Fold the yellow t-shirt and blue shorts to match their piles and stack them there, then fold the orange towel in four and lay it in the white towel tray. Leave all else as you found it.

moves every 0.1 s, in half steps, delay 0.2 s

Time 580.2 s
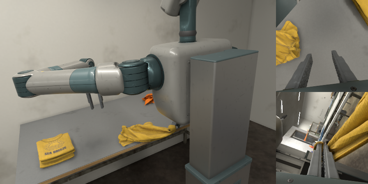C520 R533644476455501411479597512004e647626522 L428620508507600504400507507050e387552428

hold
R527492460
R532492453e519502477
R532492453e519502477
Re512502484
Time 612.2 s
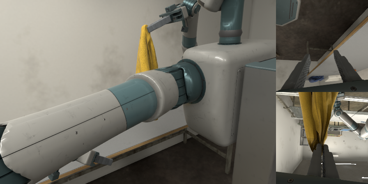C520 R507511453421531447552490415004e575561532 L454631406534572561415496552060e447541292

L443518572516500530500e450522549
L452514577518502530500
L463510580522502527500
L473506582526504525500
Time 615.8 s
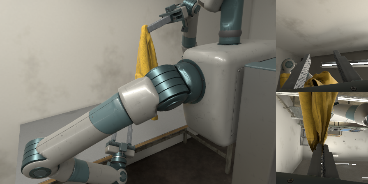C520 R507511453421531447552490415004e575561532 L473615459508440579413456476060e421598368

L521496465531494488500
L521498465529492488500e541564506
L521502463529492488500e548566493
L523506461527492490500e550568485
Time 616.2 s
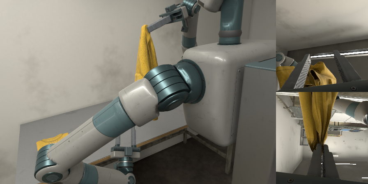C520 R507511453421531447552490415004e575561532 L476614454501426568412468466060e426607371

R504498497 L525508458527492490500e554566484
L527512458527492492500e556566484
L527514458525490492500e558564484
L528516458525490492500e562562481
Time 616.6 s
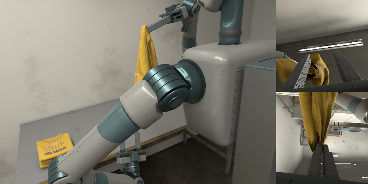C520 R507511453421531447552490415004e575561532 L479615447493417555412479458060e435618369

L530518457523490493500e564560479
L534520455523490493500e568558479
L536522455521490493500e569556476
L538524452519490493500e571552476
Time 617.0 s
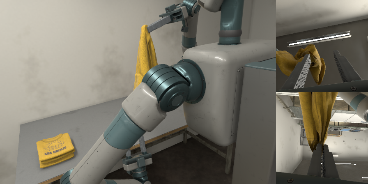C520 R507511453421531447552490415004e575561532 L484618440487410542414490450060e446629365

L538524454518492496500e569548476
L528516468514494496500e550534483
L516508482
hold
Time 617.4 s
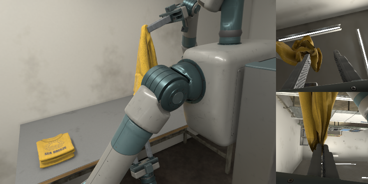C520 R507511453421531447552490415004e575561532 L490623433482407531416498445060e457637361

hold
hold
hold
L506482497502496502493e505500489
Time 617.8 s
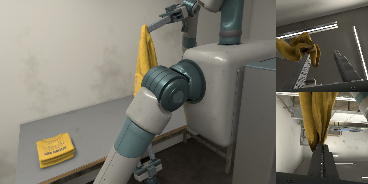C520 R507511453421531447552490415004e575561532 L491623431481406528417500444060e458638361

L507466495505494503486e509500477
L509456493507492505500e513502466
L509452491507492505493e517504463
L509452491507492507500e519504465
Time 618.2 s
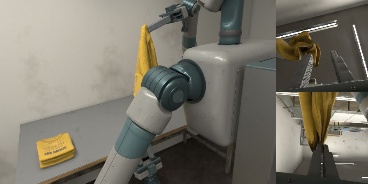C520 R507511453421531447552490415004e575561532 L491619431481405526418500442046e459638358

L509452491507492507493e518504467
L509454491507490507500
L509456491507490505500
L507466493
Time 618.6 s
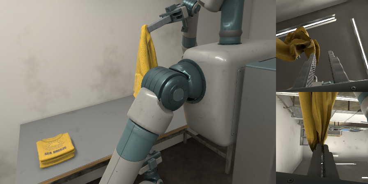C520 R507511453421531447552490415004e575561532 L492611429484404521422500438032e462638352

hold
hold
hold
hold
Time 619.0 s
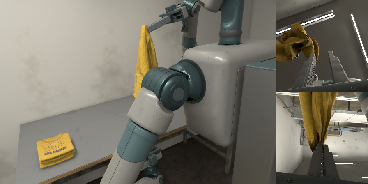C520 R507511453421531447552490415004e575561532 L493607429484403519423500436032e462638351

L500484502500496502500
L499468504502492502500
L499454506502490502500
L499450506502488502500
L499448506502488502500
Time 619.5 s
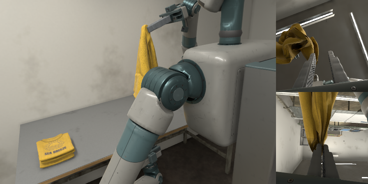C520 R507511453421531447552490415004e575561532 L493603429484403517426500433032e462638351

L499448506503488504500
L497448506503488504500e487492508
L499452506503490504500e487492508
L501464504500492502500e491494507
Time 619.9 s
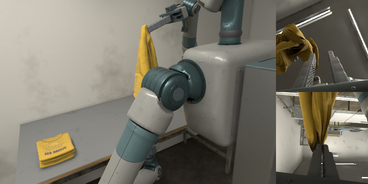C520 R507511453421531447552490415004e575561532 L492595431485402515431500428032e460637351

L502480502
hold
hold
hold
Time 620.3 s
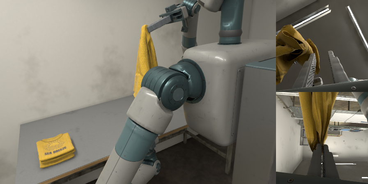C520 R507511453421531447552490415004e575561532 L492591431485402514433500426032e459636352

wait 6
L499484496
L497468494
L495456497
L498452498
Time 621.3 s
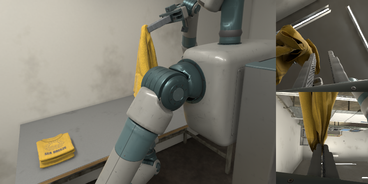C520 R507511453421531447552490415004e575561532 L491589431485402514433500426032e458635351

L498452500
L500454500
L502468500
hold
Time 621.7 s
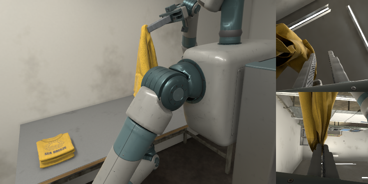C520 R507511453421531447552490415004e575561532 L490581431485402514433500426032e456634350

hold
hold
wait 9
L506488499
L510478499e495500509
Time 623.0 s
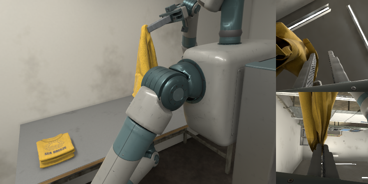C520 R507511453421531447552490415004e575561532 L490579431485402514433500426032e456634350

L510468499e493498509
L508466499e491496509
L506466499
L504468499
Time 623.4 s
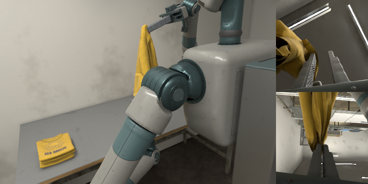C520 R507511453421531447552490415004e575561532 L491575431485402514433500426032e455633351

L504478499
hold
hold
hold
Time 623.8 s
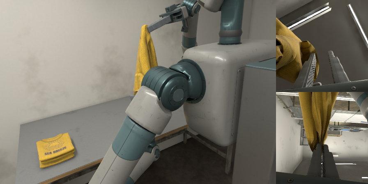C520 R507511453421531447552490415004e575561532 L492571431485402514433500426032e455633352

L502498498
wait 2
L504504499500500502505
L504534499491500509500
L502566502480500517500
L503582504473500524500
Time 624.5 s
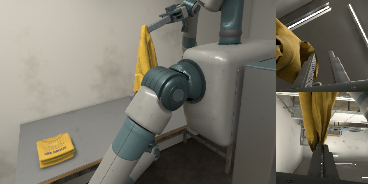C520 R507511453421531447552490415004e575561532 L492571431485402514433499426037e454632351

L505578505469500526500e461454455
L507554505471500526500
L507532507473500524503
L507514505482500517500
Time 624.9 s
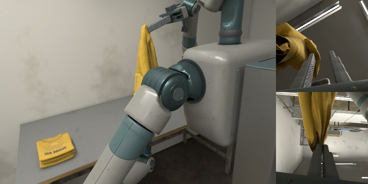C520 R507511453421531447552490415004e575561532 L492584432498404529435479427037e448625343

L506500503491500509496
L506472501497500505500
L506444503
L509436505
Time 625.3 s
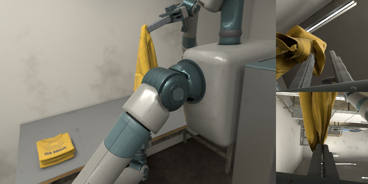C520 R507511453421531447552490415004e575561532 L492587433506408538437466430036e445621339

L511440507
L513450508
L513454508
L511468505
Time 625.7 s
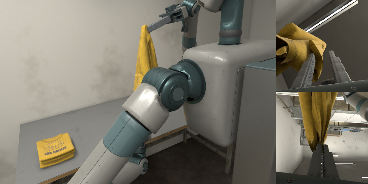C520 R507511453421531447552490415004e575561532 L493577434507408539437466430036e443619339

hold
hold
hold
hold
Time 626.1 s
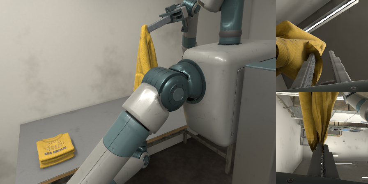C520 R507511453421531447552490415004e575561532 L494572435507408539437466430036e443619340

L504498499
hold
hold
hold
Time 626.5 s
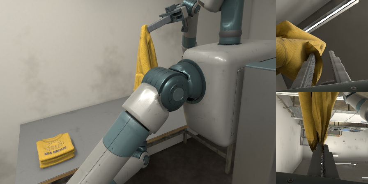C520 R507511453421531447552490415004e575561532 L495572435507408539437466430036e443619340

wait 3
L504498501500500500492
L506498503500500500485
L509500505
L509500507500500500493e500504512
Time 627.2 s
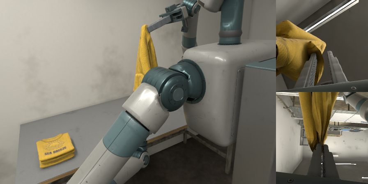C520 R507511453421531447552490415004e575561532 L495572435507408539437466430021e443619340

L509500507
L507498505500500500493
L507498505
L509498505500500500495
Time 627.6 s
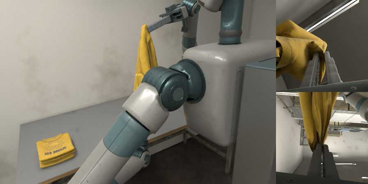C520 R507511453421531447552490415004e575561532 L496572437507408539437466430005e444620342

L509500505
L509500505
hold
hold
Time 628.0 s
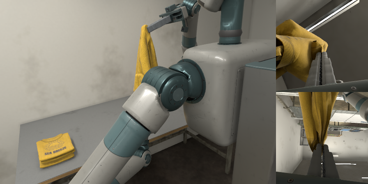C520 R507511453421531447552490415004e575561532 L496573437507408539437466430002e444621343

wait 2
R509498505 L503494506499504504500
R514500512 L502492514495508509500
R517500522 L501490522492510513500
R518502528 L502490526490512514500
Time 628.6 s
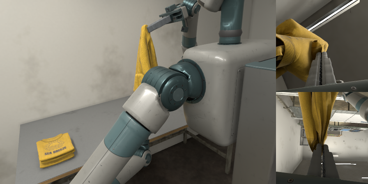C520 R507511454421531447552490415004e576561532 L497572438508408539437465431002e443620343

R520502530 L500488528488512516500
R522504529 L500488530488512516500
R523506533 L498488531486512518500
R523506537 L498486533484514518500
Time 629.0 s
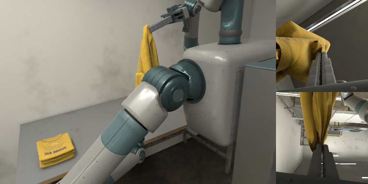C520 R510512458421531447552490415004e580564534 L496571443518412543435456438002e437614344

R526508539 L497484535482514519500
R526510541 L497484537482514519500
R528510543e531532504 L499482538480512519500
R528510545 L500482540478512519500
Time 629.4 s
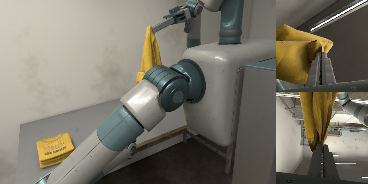C520 R513513465421531447552490415004e586567535 L495569449530418549436444447002e430606345

R528512545 L498480541479512521500
R528516545 L496480543477512521500
R526518545 L496478545477510521500
R526520545 L496478545475510522500
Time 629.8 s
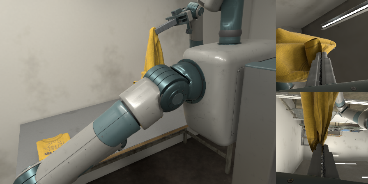C520 R517515472421531447552490415004e592572536 L494566456543429555439432459002e424596346

R524520543 L494476545475508524500
R522522541 L494474545473508524500
R520524540 L492472544473506524500
R517526538 L492470544473506524500
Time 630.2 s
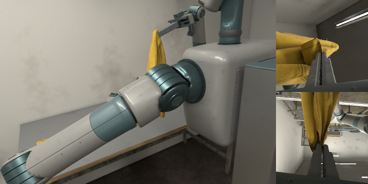C520 R521519480421531447552490415004e598578536 L493562464555443561447420473002e419585347

R515526536 L492470544471504524500
R513528535 L492468544471502524500
R510528531 L490468542471500524500
R506530527 L489466540471498524500
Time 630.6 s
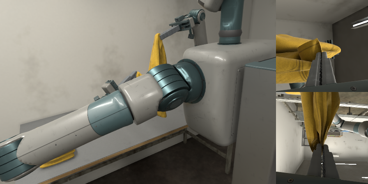C520 R523524487421531447552490415004e603583535 L492558471564462567458410489002e415574348

R503528522502500500500e505530489 L491468536473496522500
R500526516502500498500 L492470529476494519500
R500524512504500497500 L491472523480494517500
R500522512 L493476519482494515500e491440511
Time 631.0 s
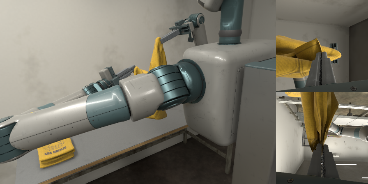C520 R523529492421531447552490415004e604588534 L490553478567482572470405504002e412561351

R499522510504500497500 L494476517484494514500e494444513
R499522510 L496478515484494512500
R499522510504498497500 L496478515484494512500
R499522510 L496480513486494512500
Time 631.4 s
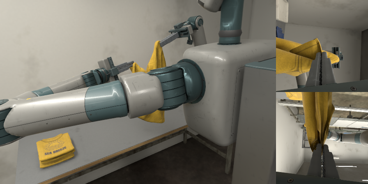C520 R523533494421533448552491415004e605590533 L488549482566495575478403513002e411551352

R499522510504500497500 L495480511486494512500
R499522508 L495480509486492512500
R499524508502500498500 L497478506486492512500e507422505
R501524508502500498500 L495478505486490514500
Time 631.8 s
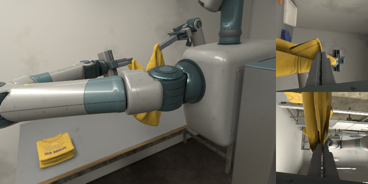C520 R522537496422535448553492415004e606592532 L487546484563506577484403521002e411539353

R501526508504500497500 L497478505486492514500
R499526508504500497500 L495478505486490514500
R499530508504500497500 L494476503486488514500e526400500
R499534508503500495500 L494474501484486514500
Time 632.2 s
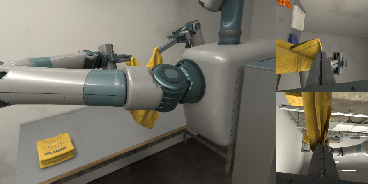C520 R521541497423537449552492415004e608594531 L486543485559517579490404528002e413524353

R499536508 L494472499484486516500
R499538508504498497500 L494472497484484516500e550382493
R499540510504498497500 L493470495482482517500e549398491
R499544510503500495500 L491470493482480519500e547414489
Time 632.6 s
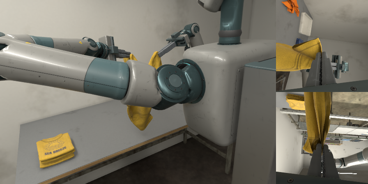C520 R521547499423539449552492415004e609597530 L484539485551528581495407536002e420506351

R499546510503500495500 L489470491482478519500e545424490
R499546510503500495500 L488468489484478518500e545428490
R497546510504500497500 L490468487486476516500e547432489
R497544508506500497500 L490470487486476516500e543440492
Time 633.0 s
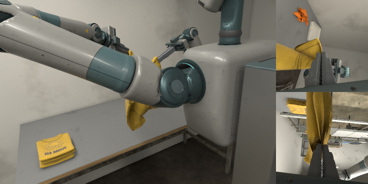C520 R520555501425542449553492415004e611602528 L482534484538541583500410544002e428492349

R499542506 L492472487488476516500e532458498
R501538504504500497500 L492474487490478516500e518474502
R501538504504500497500 L492476487490478516500e513480506
R499536504504500497500 L492478487492480513500e509482509
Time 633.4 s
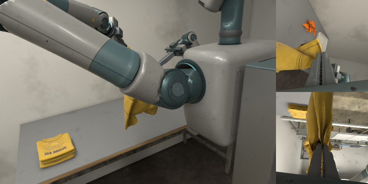C520 R519562502425544450553494415004e613605526 L480530482523550583502414551002e434485347

R499532504 L492478487494480513500e510482511
R500528502502500498500 L494478487493482511500e512482511
R502524502502500498500 L496480488495482511500e512482511
R502516500 L499484492497488506500
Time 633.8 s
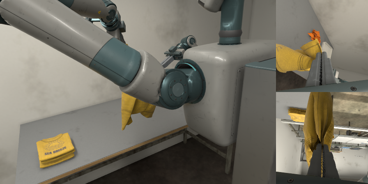C520 R519569503426546451553494415004e614608524 L478526480509555583502417556002e435482348

hold
hold
hold
hold
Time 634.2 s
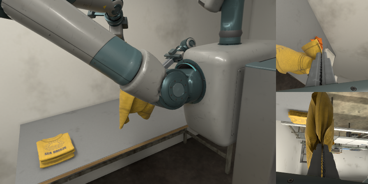C520 R519571503426547451552494415004e615609523 L478524479501557582501418557002e437480349

hold
hold
hold
hold
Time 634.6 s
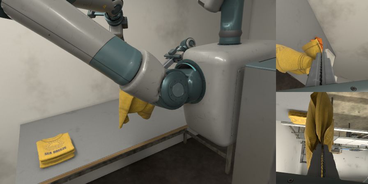C520 R519571503426547451552494415004e615609523 L478524479501557582501418557002e437480349

hold
hold
R495510495
R488524489
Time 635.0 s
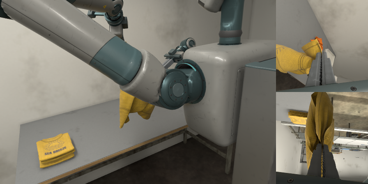C520 R519571503426547451552494415004e615609523 L478524479501557582501418557002e437480349

R480540485
R475548481
R471556478e487540467
R468560476e487542463
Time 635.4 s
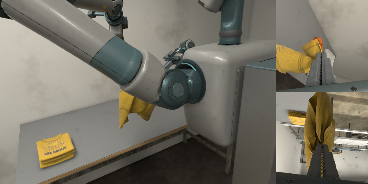C520 R516576502426547451553494415004e614613520 L478524479501557582501418557002e437480349

R468564474e487544461
R468566474e491542461
R470564476
R471558478
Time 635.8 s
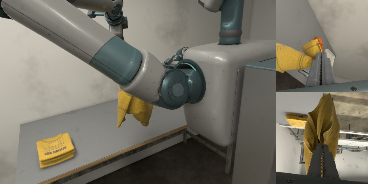C520 R511586498426547451553494415004e612621514 L478524479501557582501418557002e437480349

R475550481
R482542486500500500521
R497528494
R515512506500500500528
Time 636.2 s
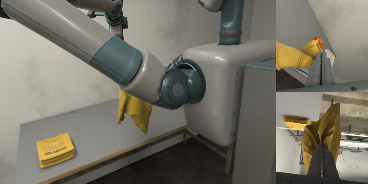C520 R505596495426547451553494415004e612626509 L478524479501557582501418557002e437480349

R541494519
R562482526502500500506
R568488527502502500500e551494507
R566502521504502499505
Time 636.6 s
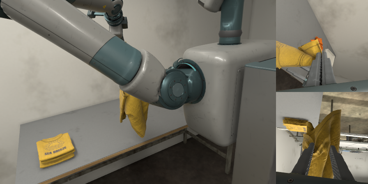C520 R508598496426547451553494415046e617626509 L477524479501557582501418557002e437480349

R565518519504504499500
R573526520504506501506
R582532521504508501500
R586536524506508501503
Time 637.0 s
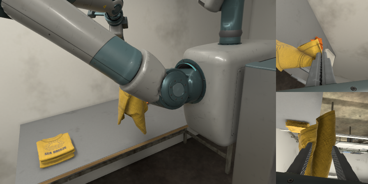C520 R519599500426548453551495414057e627626508 L478524479501557582501418557002e437480349

R588536524506508499500e590510463
R584534525506508499500
R573528520504508499500
R561524516504506499500
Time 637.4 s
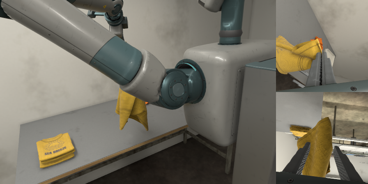C520 R533605505423549459547498412060e643628502 L478524479501557582501418557002e437480349

R540516509
hold
hold
hold
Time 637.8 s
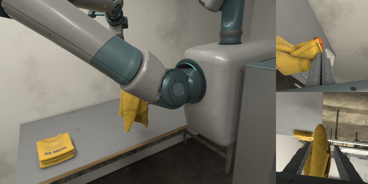C520 R543609507422550462544500410060e652628498 L478524479501557582501418557002e437480349

hold
hold
hold
hold
